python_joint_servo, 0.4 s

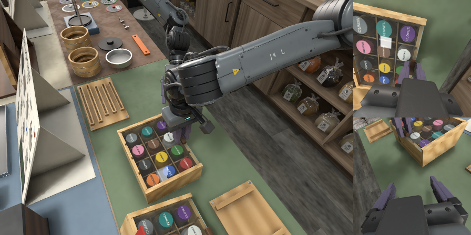R joints -14 32 -82 89 54 -14 27, 183 -95 847, 72 25 -64, 33 -94 0, 94. L joints 36 4 -74 67 -69 -52 1, 350 -35 883, 0 0 -100, -73 69 0, 18. Torso joints 653. Base. Camera 711 61 1415, -61 -19 -77, -31 95 1
right.servo_j([-0.238, 0.553, -1.427, 1.555, 0.937, -0.246, 0.471])
right.gripper.move(0.094)
left.servo_j([0.625, 0.063, -1.287, 1.163, -1.208, -0.905, 0.018])
left.gripper.move(0.018)
torso.move(0.653)
base.move(0.000, 0.000, 0.000)

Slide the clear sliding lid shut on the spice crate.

left.servo_j([0.624, 0.064, -1.287, 1.164, -1.206, -0.906, 0.019])
left.gripper.move(0.030)
